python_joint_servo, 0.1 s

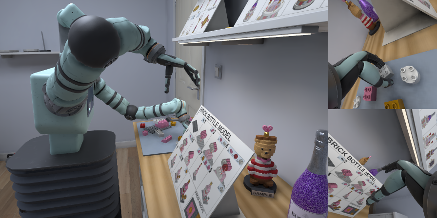R joints 121 87 -81 135 -148 123 -141, 413 -266 383, 16 -27 -95, 93 -27 23, 81, tips 13 -10 103, 18 89 104, 3 89 105. L joints 46 14 -24 78 69 -86 3, 553 36 26, 0 0 -100, -56 83 0, 42, tips 13 -12 105, 18 -67 106, 3 -66 106. Torso joints 274. Base. Camera 228 -883 504, 19 94 -29, 98 -20 -2
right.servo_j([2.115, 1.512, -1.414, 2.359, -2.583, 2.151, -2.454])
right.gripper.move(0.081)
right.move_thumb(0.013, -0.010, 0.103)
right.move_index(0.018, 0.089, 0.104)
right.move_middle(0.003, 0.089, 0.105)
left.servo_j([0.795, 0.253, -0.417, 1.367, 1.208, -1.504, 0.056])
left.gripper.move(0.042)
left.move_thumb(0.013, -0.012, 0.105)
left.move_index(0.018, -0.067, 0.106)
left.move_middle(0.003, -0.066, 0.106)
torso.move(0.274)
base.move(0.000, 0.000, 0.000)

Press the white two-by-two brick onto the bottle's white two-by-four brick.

left.gripper.move(0.031)
left.move_thumb(0.013, -0.017, 0.105)
left.move_index(0.018, -0.059, 0.105)
left.move_middle(0.003, -0.061, 0.106)
